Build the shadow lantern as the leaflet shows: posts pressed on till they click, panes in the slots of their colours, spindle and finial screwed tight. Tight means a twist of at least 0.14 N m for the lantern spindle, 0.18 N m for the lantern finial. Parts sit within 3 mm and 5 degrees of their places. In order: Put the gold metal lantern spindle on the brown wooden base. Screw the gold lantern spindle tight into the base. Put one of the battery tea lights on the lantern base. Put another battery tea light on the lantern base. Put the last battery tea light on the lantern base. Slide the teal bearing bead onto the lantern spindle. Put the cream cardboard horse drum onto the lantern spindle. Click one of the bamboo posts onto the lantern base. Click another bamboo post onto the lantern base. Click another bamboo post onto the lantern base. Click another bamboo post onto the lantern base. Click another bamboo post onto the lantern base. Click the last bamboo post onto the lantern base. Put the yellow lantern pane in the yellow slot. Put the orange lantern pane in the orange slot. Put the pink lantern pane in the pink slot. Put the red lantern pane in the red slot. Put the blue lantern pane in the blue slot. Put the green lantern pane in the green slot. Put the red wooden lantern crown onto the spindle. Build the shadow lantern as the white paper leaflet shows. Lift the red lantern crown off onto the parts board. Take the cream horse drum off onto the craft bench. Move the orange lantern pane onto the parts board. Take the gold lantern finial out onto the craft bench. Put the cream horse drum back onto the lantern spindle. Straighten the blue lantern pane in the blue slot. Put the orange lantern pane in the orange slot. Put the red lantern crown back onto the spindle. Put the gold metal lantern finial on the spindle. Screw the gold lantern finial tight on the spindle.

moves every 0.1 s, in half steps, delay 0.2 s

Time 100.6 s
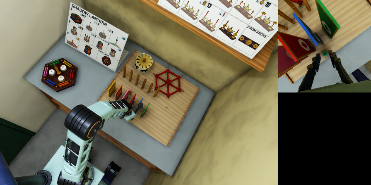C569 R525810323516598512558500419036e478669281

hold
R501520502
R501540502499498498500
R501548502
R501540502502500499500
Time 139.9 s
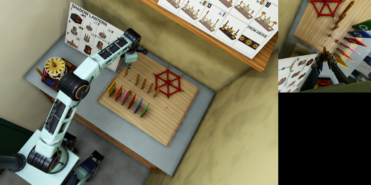C569 R513769389500600501528501404015e459690320

R373476514498486501500
R377478516498486501500
R377480516498486501500
R375478515498486501500
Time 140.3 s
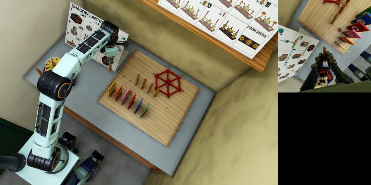C569 R485763392500600501538501407015e444680315

R370476517498486501500
R367478517500486500500
R370478517500486500500
R377478516500488503500
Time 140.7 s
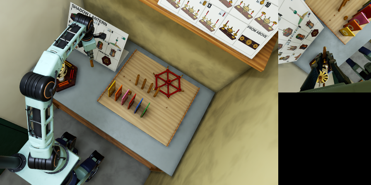C569 R457758396500600501548500412015e433675312

R375478517500488503500
R373478514500486500500
R375478515500486500500
R374480516501486502500
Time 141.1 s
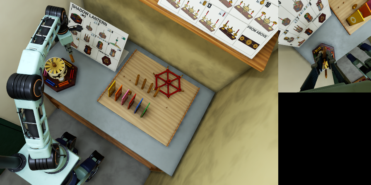C569 R429753399500600500556500417015e424675312

R382484517501486502500
R387488515500488503500
R401500514500490503500
R424514510500492500500
